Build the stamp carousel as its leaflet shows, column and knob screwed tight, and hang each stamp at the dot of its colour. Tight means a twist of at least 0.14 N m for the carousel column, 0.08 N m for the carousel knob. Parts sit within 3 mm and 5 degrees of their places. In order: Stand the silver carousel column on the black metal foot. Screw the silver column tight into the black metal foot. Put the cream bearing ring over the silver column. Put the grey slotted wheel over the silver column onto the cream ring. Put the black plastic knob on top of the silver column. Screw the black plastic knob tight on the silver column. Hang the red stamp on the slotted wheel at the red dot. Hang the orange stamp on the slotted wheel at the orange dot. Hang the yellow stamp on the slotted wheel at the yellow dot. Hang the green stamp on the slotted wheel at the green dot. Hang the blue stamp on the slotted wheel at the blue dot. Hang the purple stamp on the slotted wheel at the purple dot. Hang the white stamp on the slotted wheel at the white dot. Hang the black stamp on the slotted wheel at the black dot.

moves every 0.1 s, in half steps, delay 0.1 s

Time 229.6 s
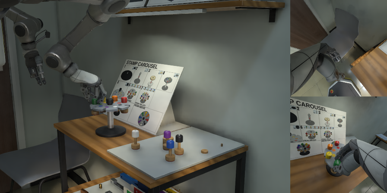C513 R447574572511594533599493488020t515530634i525566635m507567635r489547560e470475524 L382560612537586463537451421049t513482634i526416636m507416636r489457572e303456623

Rt500497500i500504500m500504500
Rt499495500i500507500m500506500r500498504
Rt499494500i500507500m500506500r500497507
Rt500497500r500497507
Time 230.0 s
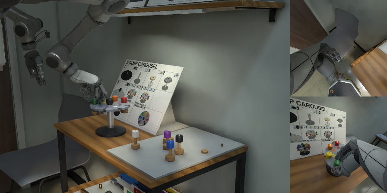C513 R447574572511594533599493488027t515528634i525570635m507571635r489546561e470475524 L382560612537586463537451421049t513482634i526416636m507416636r489457572e302456623

Rt500501500r500499506
Ri500501500r500500504
R500486496t500501500r500500503
R503460494
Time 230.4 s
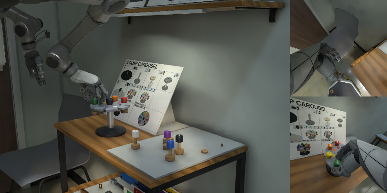C513 R447574572511594533599493488033t515526634i525575635m507575635r489544569e470475524 L382560612537586463537451421049t513482634i526416636m507416636r489457572e302456623

R514448483500504500500
R536464453500514500500
R555488427502522500500
R564502415502526500500
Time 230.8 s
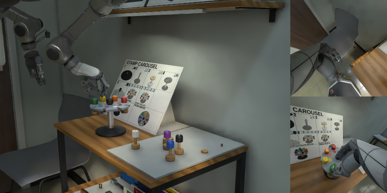C513 R453566565513594533598493481033t515526634i526575635m507575635r489543571e477468518 L382560612537585463537450421049t513482634i526416636m507416636r489457572e302456623

R564506412500528498500
R564508412500528498500
R564508414500528498500
R566508414500528498500
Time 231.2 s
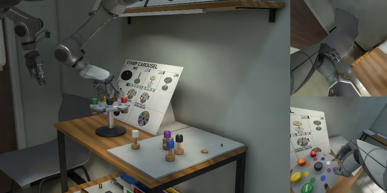C513 R465567549519593531593493465033t515526634i526575635m507575635r489543571e485469510 L382560612537586463537451421049t513482634i526416636m507416636r489457572e302456623

R568508412500528498500
R566508414500528498500
R566510414500528498500
R564508415502528498500
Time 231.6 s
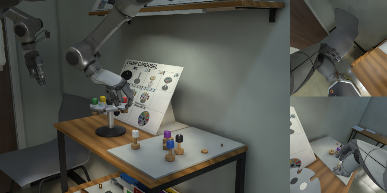C513 R481569529526593527583493444033t515526634i526575635m507575635r489543571e498469493 L382560612537586463537450421049t513482634i526416636m507416636r489457572e302456623

R564508414500528500500
R564508414500528498500
R566510414500526498500
R566514418500524498500
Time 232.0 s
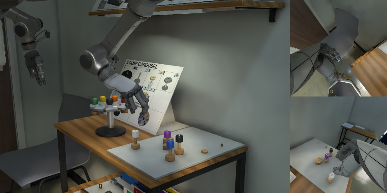C513 R494571513531592523571493430033t515526634i526575635m507575635r489543571e504469480 L382560612537585463537450421049t513482634i526416636m507416636r489457572e302456623

R561518425502520498500
R554520435500518498500
R547520444500514500500
R538518455500510500500e507500465
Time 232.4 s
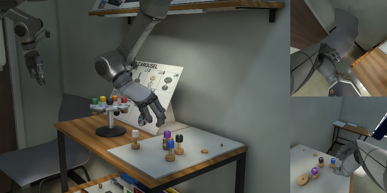C513 R508575495536592518558493419033t515526634i526575635m507575635r489543571e509470462 L382560612537586463537451421049t513482634i526416636m507416636r489457572e302456623

R527514468500506500500
R512506483
hold
hold
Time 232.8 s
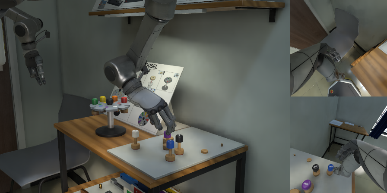C513 R513578490536592516556493417033t515526634i526575635m507575635r489543571e509470459 L382560612537586463537451421049t513482634i526416636m507416636r489457572e303456623

hold
hold
R506520505t499497500i500504500m500504500 Le498508498
R513540509t499495500i500505500m500506500
R515546507
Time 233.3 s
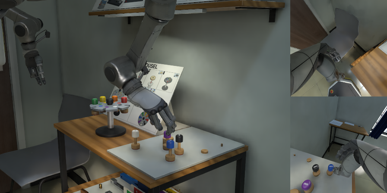C513 R514581491536592516556493417036t514525634i526577635m507577635r489543571e509474460 L382560612537586463537451421049t513482634i526416636m507416636r489457572e302457623

R513540507
R510534505
R508524503
R504512500
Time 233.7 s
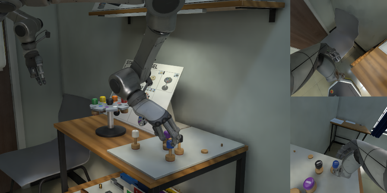C513 R517589493536592516555493417043t514521634i526580635m507581635r489543571e509479462 L382560612537586463537451421049t513482634i526416636m507416636r489457572e302457623

hold
hold
Rt500502500i500499500m500499500
Rt501505500i500495500m500495500
Rt501509500i500492500m500492500
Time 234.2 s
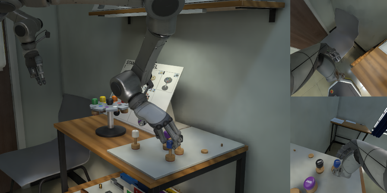C513 R517590493536592516556493417040t514523634i526579635m507579635r489543571e509480463 L382560612537586463537451421049t513482634i526416636m507416636r489457572e302457623

Rt502510500i500490500m500490500
Rt502510500i500489500m500489500
Rt501509500i500490500m500490500
Rt500502499i500499499m500499499
